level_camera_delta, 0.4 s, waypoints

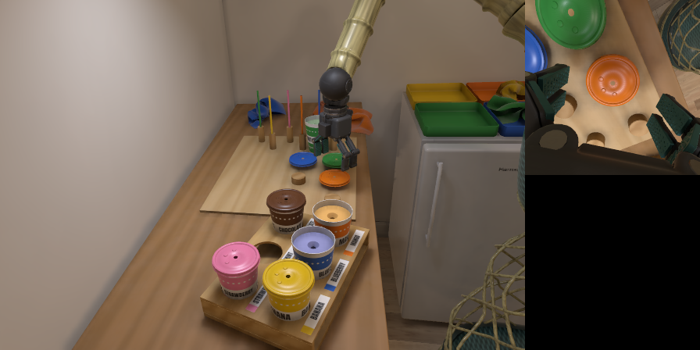R 170 552 1027, 0 100 0, 53 0 -85, 110. Camera 1438, -4 49 87, 100 8 0

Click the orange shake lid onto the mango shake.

R500514500
